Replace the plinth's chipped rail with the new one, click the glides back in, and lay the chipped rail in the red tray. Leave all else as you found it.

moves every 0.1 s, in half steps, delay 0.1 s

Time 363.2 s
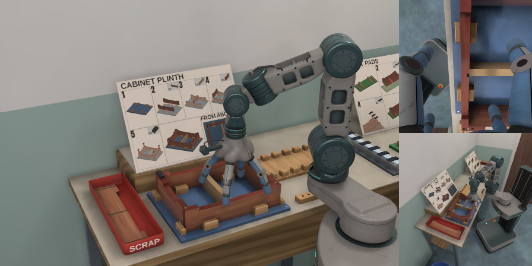C525 R522689561500600500533500594155t500412659i609500650m500586660r389500648e586592558

Ri510500491r490500492
Rt500499500
R500494500t500512500m500488500
R500484500
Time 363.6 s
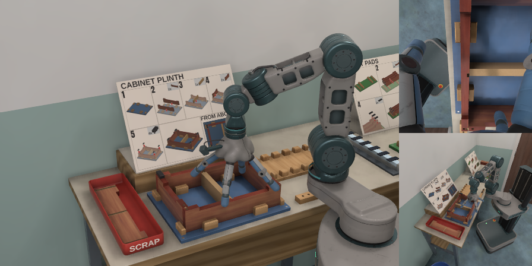C525 R522689561500600500533500594160t500406657i623500639m500593657r378500640e586592558

R504478500t500511500m500489500
R511482504500496500500t500511500m500489500
R530490513500492500500t500512500m500489500
R549494522500488500500t500511500m500489500
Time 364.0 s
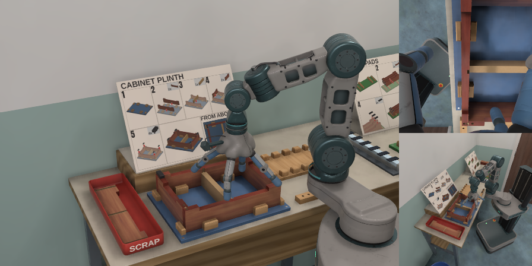C525 R523685562500600500531500595134t500424658i624500638m500577658r376500639e591592558

R572496531500482500500t500511500m500489500
R592498541500476500500t500511500m500489500
R609500548500472500500t500511500m500489500
R617500553498470499500t500511500m500489500e608506495
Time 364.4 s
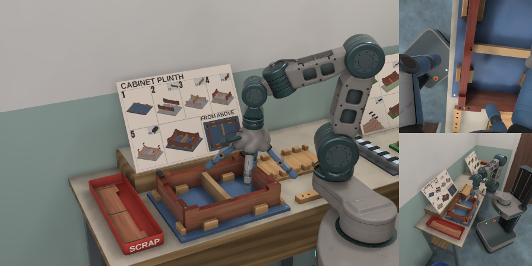C525 R540684569500600500517500599106t500439658i624500638m500564658r376500639e610594558

R621500556499470497500t500512500m500489500e601502495
R623498555501470498500t500512500m500488500e595498485
R623498552500470500500t500512500m500488500e585496471
R622500554498470499500t500513500m500487500e569496458
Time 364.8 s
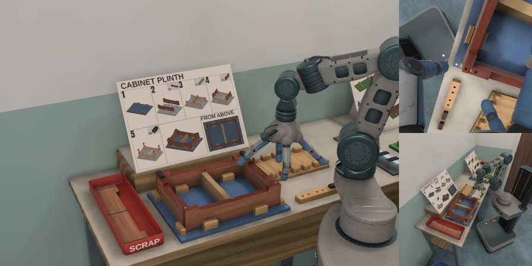C525 R565684581499600500494500600078t500454658i624500638m500550658r376500638e630594555

R615502552499472497500t500513500m500487500e552498456
R602500547501476498500t500513499m500487499e538498460
R590504540501478498500t500506499m500486499
R577510534501480498500t500506500m500494500
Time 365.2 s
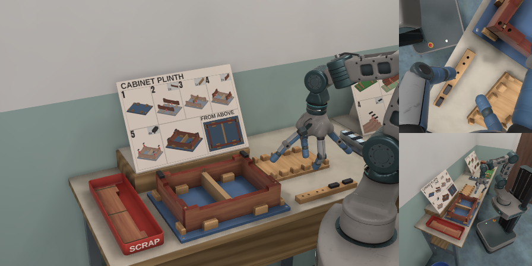C525 R588684592499600499474500597046t500470657i624500638m500535658r376500638e639593547

R566518530501484498500m500495500
R559524526501486498500t500502500m500496499
R549532522501488498500t500509496i499500502m500484494r502500502
R540542519501490498500t500503499i500500501m500495499r500500499
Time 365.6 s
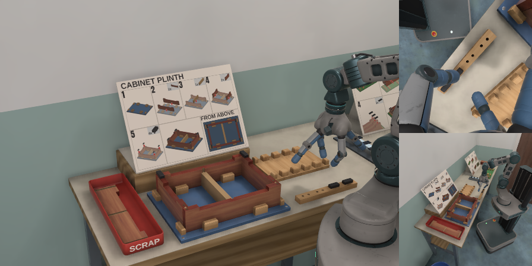C525 R602689598500600499462500593034t500474657i624500638m500527657r376500639e639593545

R531550514500494500500t500507497i498500502m500491496r502500502e494494526
R523554509500496500500t500495502i500500499m500506503r499500499e495498532
R514552504i501500499
R505544503503498499500
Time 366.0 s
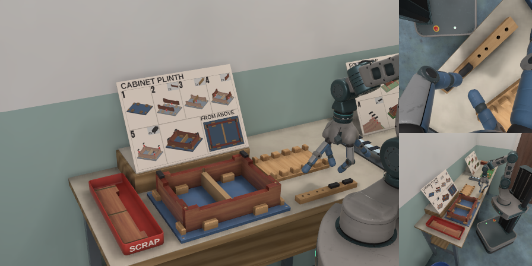C525 R608699601500600499458501591025t500477656i623500639m500521655r377500639e637592551

R501532503
R501522498
R500514500
R500510500
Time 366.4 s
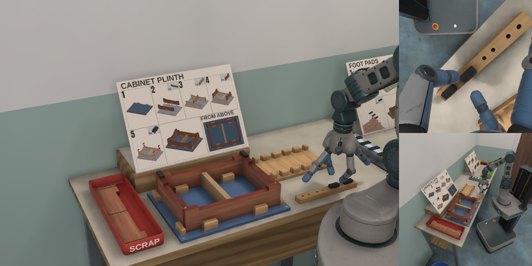C525 R608706601500600500457500590033t500474657i624500638m500526657r376500639e635593555

R500506500
R501504498
R500504500
R500502500
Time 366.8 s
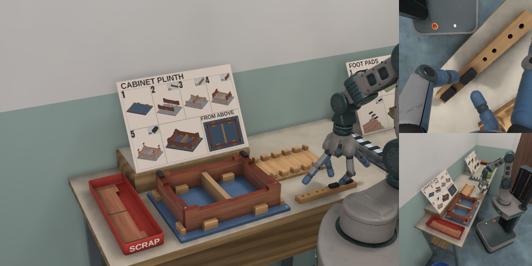C525 R608707601500600500458500591033t500474657i624500638m500526657r376500639e634593555

hold
hold
R499510497
R499518497
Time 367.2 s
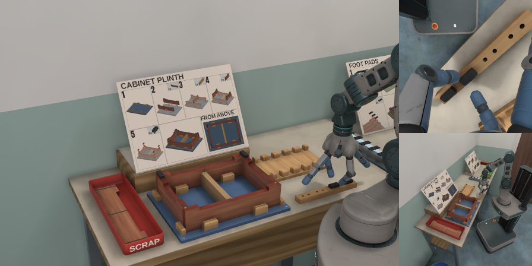C525 R608708601500600500458500591033t500474657i624500638m500526657r376500639e634593556

R499520497
R498516499499502502500
R499512497e501508505
R498508499
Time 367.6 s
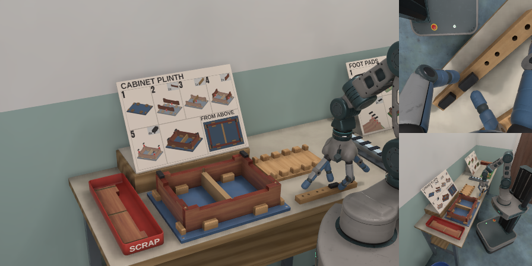C525 R608712601500600499458501591033t500474657i624500638m500526657r376500639e633594558

R499504497
R497504501
R500502500
hold
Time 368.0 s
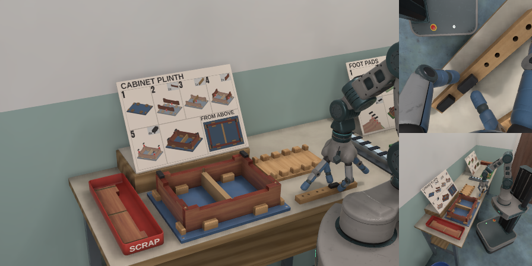C525 R608712600500600499458500591033t500474657i624500638m500526657r376500639e633594558

hold
hold
Rt500504500m500495500
hold
Rt500505500m500495500
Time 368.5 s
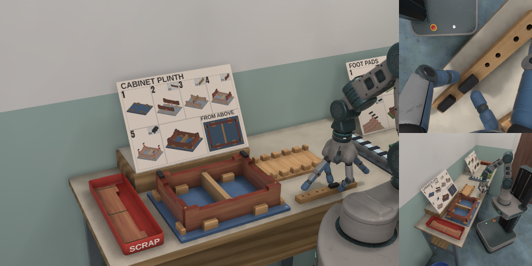C525 R608712600500600499458500591029t500476657i624500638m500524657r376500639e633594558

Rt500505500m500495500
Rt500505500m500495500
Rt500505500m500495500
Rt500505500m500498500
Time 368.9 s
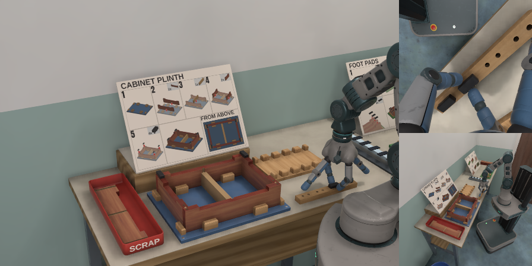C525 R608712600500600499458500591019t500481657i624500638m500519658r376500639e633594558

Rt500505500m500501500
Rt500505500
Rt500506499
Rt500506499
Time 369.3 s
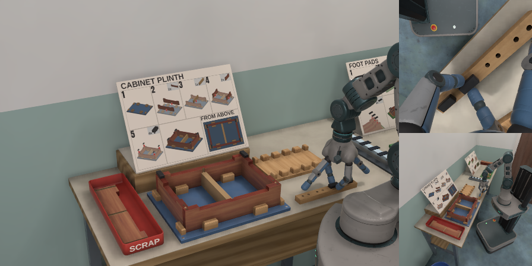C525 R608712600500600499458501591014t500486658i624500638m500519658r376500639e633594558

Rt500502499m500498499
Rt500503498i498500502m500492497r501500500
Rt500505497i493500506m500489495r504500504
Rr507500506
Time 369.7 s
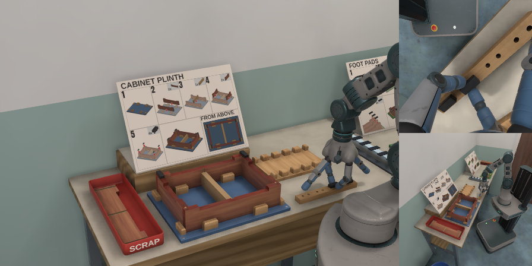C525 R608712600500600499458501591012t500487658i623500639m500519658r377500639e633594558

Ri493500506m500492496r507500505
Ri493500505r507500505
Ri493500505r507500505
R499496502t500510495m500485493r507500505
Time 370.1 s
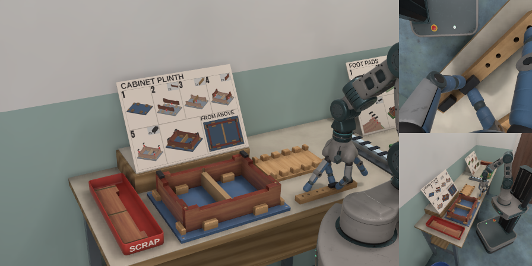C525 R608712600500600499458501591012t500487658i616500645m500518658r385500645e633594558

R499484502t500517490i494500504m500476486r507500504
R497466501t500520488i493500505m500471482r507500505
R496450500500498500500i493500504r507500504
R490440497500496500500i495500503r507500504
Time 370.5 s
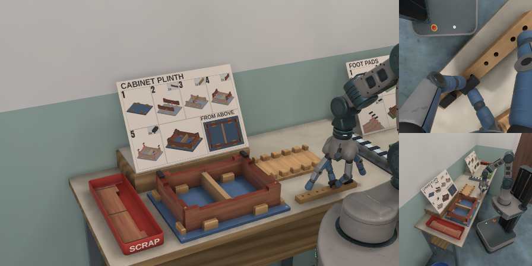C525 R608709600500600499458500591010t500488657i608500650m500517657r393500650e634593556

R482440494500494500500
R472446488500490500500i496500502r505500503
R463454485500486500500
R453462481500482500500
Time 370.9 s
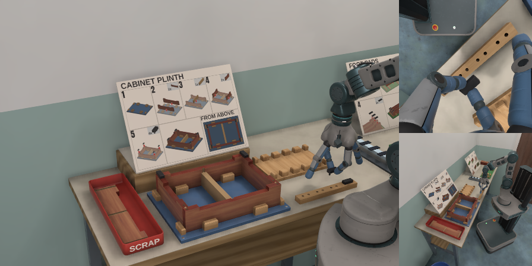C525 R603695598499600500453500588010t500489657i602500654m500517657r400500655e639592547

R443472478498478499500i497500501
R432482473498476499500
R422488470499472502500i497500501
R410494463499466502500
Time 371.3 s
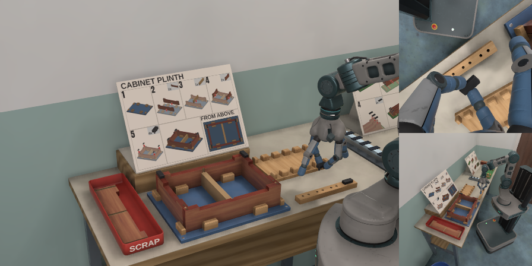C525 R593690594500600500441500581010t500489657i599500655m500517657r402500656e638592548

R396500456500460500500
R383502454500458500500
R377502452499456502500
R376502450501454503500
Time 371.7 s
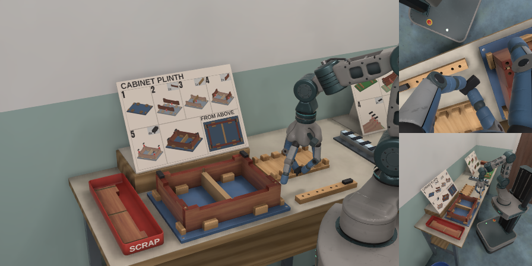C525 R568689583500600500419500559010t500489657i597500656m500517657r402500656e625592558

R377502448501452503500
R376500450499454502500
R375500451499454502500e401516513
R375500451501454503500
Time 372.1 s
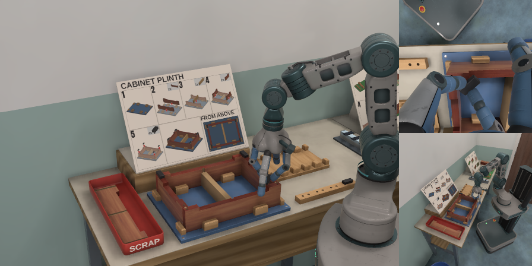C525 R542690572500600499404500528010t500489657i597500656m500517657r402500656e604594562

R377500448501454503500
R375500449501454503500
R376500450499454502500
R387500451501458503500
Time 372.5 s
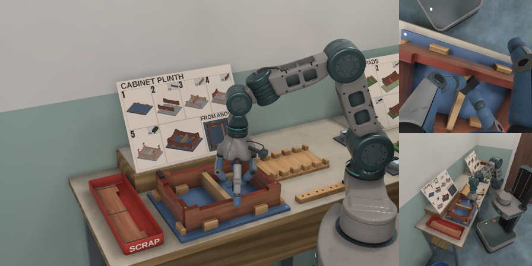C525 R516690561499600499400499494010t500489657i597500656m500517657r402500656e581599562

R396500456501462503500
R410500463501466503500
R425500469501472503500
R443500478501478503500
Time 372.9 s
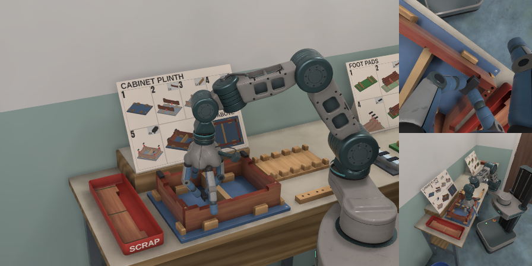C525 R496690552499600499405499468010t500489657i597500656m500517657r402500656e564604559

R456502483499484502500e462520494
R469502489499490502500e474520496
R479502492501492503500
R490502494
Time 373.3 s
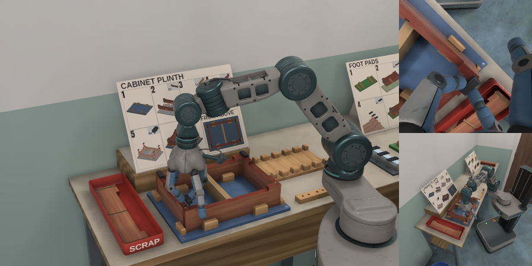C525 R487690548499600499410498457010t500489657i597500656m500517657r402500656e557608557

R495506497
R498506499500500500500
R500504500
R500502500
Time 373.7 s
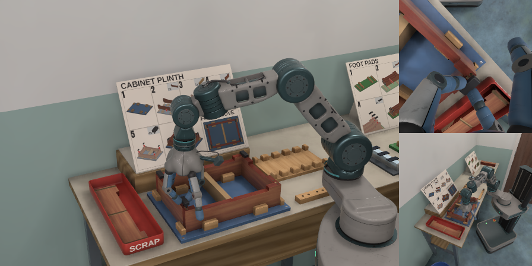C525 R486691547498600499410498456010t500489657i597500656m500517657r402500656e557608557

Rt500518489m500471481
hold
hold
R501502503
R503504507496502500500
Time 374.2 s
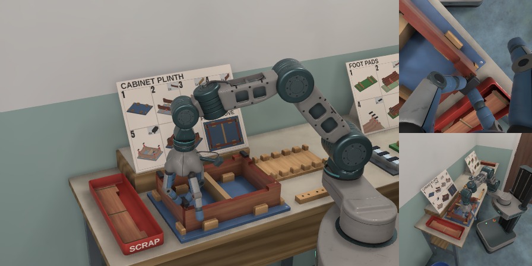C525 R486691548498600499410498456010t500489657i597500656m500517657r402500656e557608557

R503508507495504501500
R501508505
R502508501
R501508498
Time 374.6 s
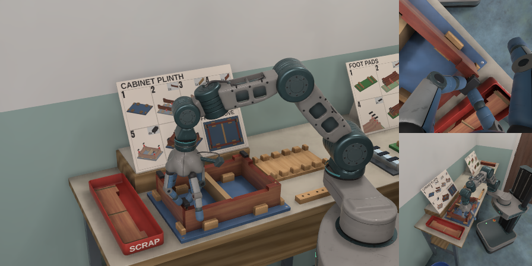C525 R486693549498600497409496458010t500489657i597500656m500517657r402500656e557608558

R500510500
R500510500
R500508500
R500508500
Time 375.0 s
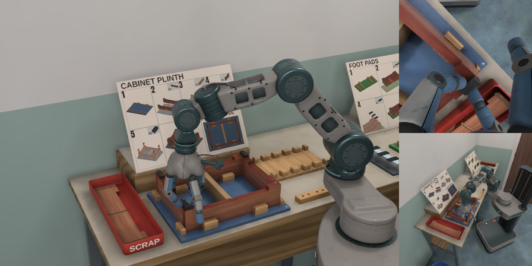C525 R487695548498600497409496458010t500489657i597500656m500517657r402500656e557609558

R499510502
R499510502
R499510502
R499500502
hold
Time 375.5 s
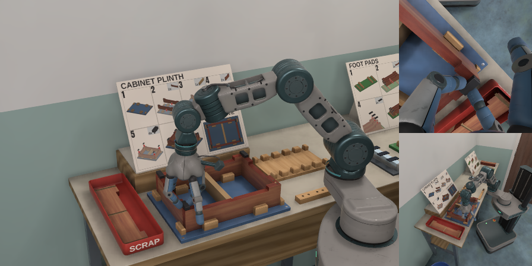C525 R487695548497600497410496457009t500489657i597500656m500517657r402500656e557609558

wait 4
Rt500509495m500484492
Rt500500499m500499500
Rt500498500m500502500
Rt500496500m500504500
Rt500487500i508500496m500510499r493500496
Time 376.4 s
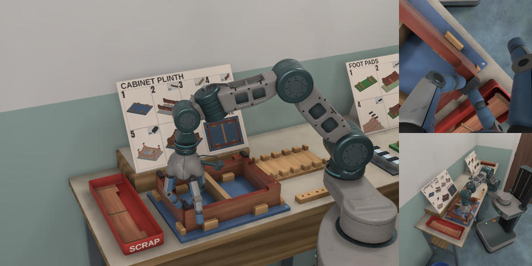C525 R486695549497600497410496458013t500487657i597500656m500519658r402500656e557609558

Rt500487500i517500490m500511499r486500491
Rt500491500i518500489m500505500r485500491
Ri517500489m500500501r486500490
R500494500t500500501i512500491r488500491
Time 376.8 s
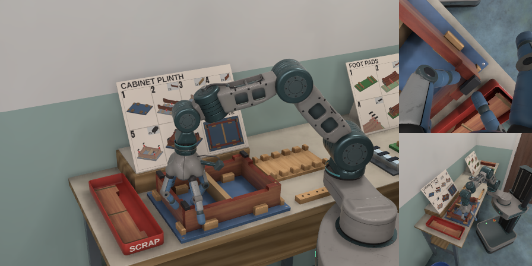C525 R486695549498600497409496458036t500473657i613500646m500528657r388500648e557609558

R500482500r490500492
R504470500500502500500i504500497m500499500
R512462503500504500500i502500498
R531464511498510499500r499500499
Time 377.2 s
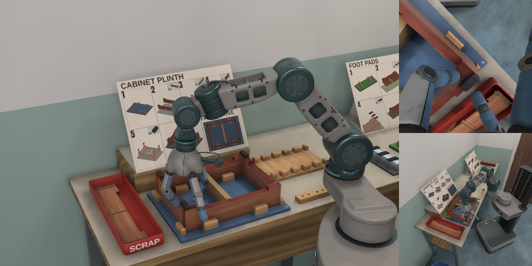C525 R487691549497600497409496459034t500474658i623500639m500526658r377500639e559607559

R552472522499518497500
R577484532501524498500
R598492539501532498500
R612496546498536499500
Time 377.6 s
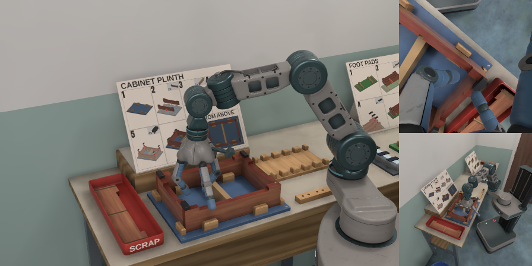C525 R497686553498600497405497469034t500474658i624500639m500526658r376500638e568603560

R619498550498538499500
R620500548499540497500
R618500547500540496500
R617500549500540496500
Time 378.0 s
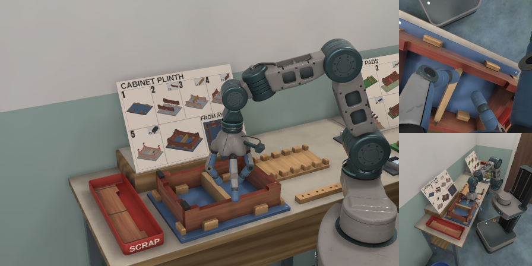C525 R521686563497600497400497496034t500474658i624500639m500526658r376500638e591596563

R619500550499540497500
R620500548499538497500
R618500547499538497500
R617500549500540496500
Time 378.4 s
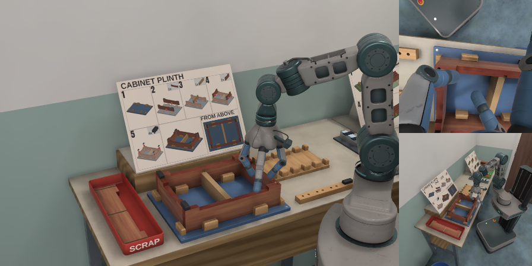C525 R549686575497600498404498528034t500474658i624500639m500526658r376500638e618592560

R619500550500540496500
R619500550501538498500
R620500548501540498500
R620500548499540497500
